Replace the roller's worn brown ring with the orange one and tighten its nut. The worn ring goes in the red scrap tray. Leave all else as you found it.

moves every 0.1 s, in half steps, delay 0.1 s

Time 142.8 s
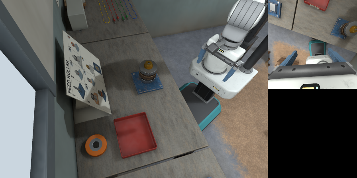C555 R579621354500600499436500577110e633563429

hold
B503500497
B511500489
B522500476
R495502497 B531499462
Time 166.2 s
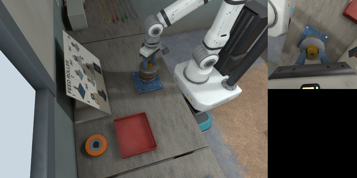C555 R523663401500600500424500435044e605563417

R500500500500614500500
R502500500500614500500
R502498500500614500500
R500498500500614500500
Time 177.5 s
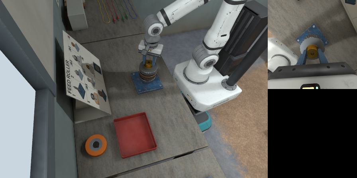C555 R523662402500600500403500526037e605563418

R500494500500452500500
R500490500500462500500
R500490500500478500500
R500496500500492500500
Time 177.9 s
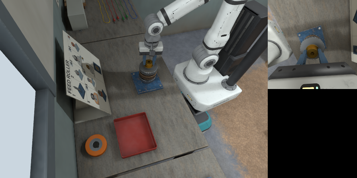C555 R523661402500600500400500493037e606563418

hold
hold
R500480500500504500500
R498464498500510500500
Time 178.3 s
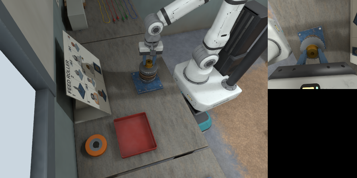C555 R523661402501600500400501492037e606563418

R492462486500520500500
R483474468500530500500
R469494446500542500500
R459516427500554500500
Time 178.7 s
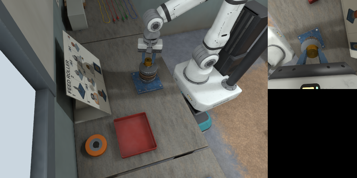C555 R521655397500600500400500509037e606563418

R456538417498564500500
R459554415498568500500
R461570424500570502500
R463582434500570502500
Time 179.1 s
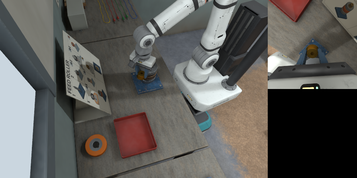C555 R512664380501600500415501553037e591564412

R469590439498570502500
R472590444498570500500
R475588449500568500500
R476582455500562502500
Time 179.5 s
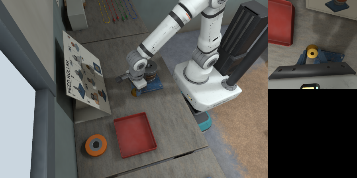C555 R505683367501600500453500588037e574569402

R485570473498538502500
R494556489498514500500
R500538500
R502524502
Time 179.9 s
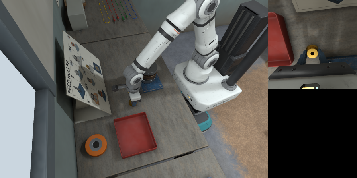C555 R503697362500600500475501597037e563575395

R502510502
hold
hold
R500498500
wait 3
R500500500500500500525
hold
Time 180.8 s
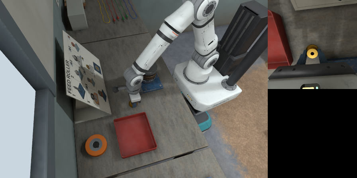C555 R503699362500600499474501597037e561576394

hold
hold
hold
hold
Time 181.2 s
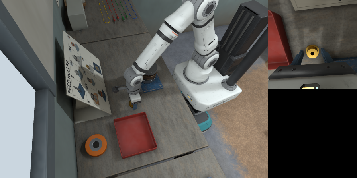C555 R503699362500600500474501597062e561576394

R500494500
R500480500
R501464504
R503446515
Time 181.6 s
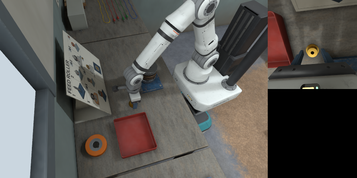C555 R503696362500600500474501597062e562575394

R505432529500502500540
R507420548500502500540
R509416563500500500540
R510414569500500500540
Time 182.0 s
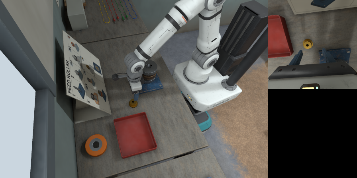C555 R504681370500600499475501597075e571570401

R514416570
R523424573
R537436576
R553448575
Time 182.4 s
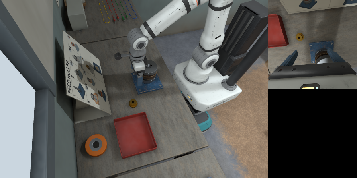C555 R508664385500600499475501597110e585565411

R563464569
R562478560
R550498546
R531522528
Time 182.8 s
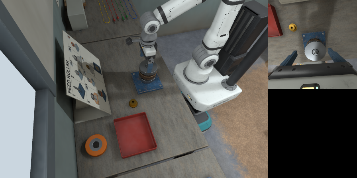C555 R520657398499600499475501597110e602563417

R516542513
R504550503
R500546500
R500538500
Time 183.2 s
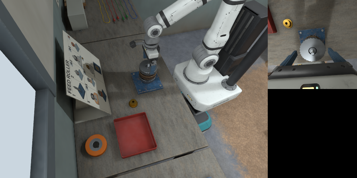C555 R523666401500600499475501597110e604563417

R502528502
R502514502
R500504500
hold
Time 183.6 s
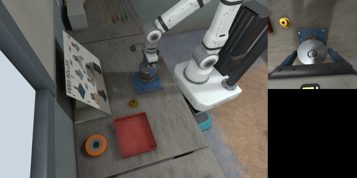C555 R523671401500600499475501597110e600563417

R500500500500500500475
hold
hold
hold
hold
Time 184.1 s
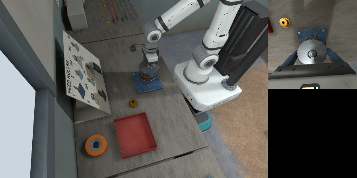C555 R523671401500600499475501597099e600563417

hold
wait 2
R500484500
R500466500
R500446500
